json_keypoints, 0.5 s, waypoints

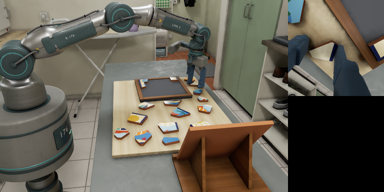R 691 350 888, -9 9 -99, -77 63 13, 52. Base. Camera 599 -777 1355, -11 89 -44, 99 12 -2
{"arm": {"points": [702.0, 339.7, 1007.2, 718.5, 327.6, 883.6, 663.6, 372.9, 892.7]}, "base": [0.0, 0.0, 0.000]}

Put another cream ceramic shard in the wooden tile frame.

{"arm": {"points": [703.3, 338.8, 1007.2, 715.9, 329.6, 884.3, 668.6, 368.6, 892.1]}, "base": [0.0, 0.1, 0.000]}
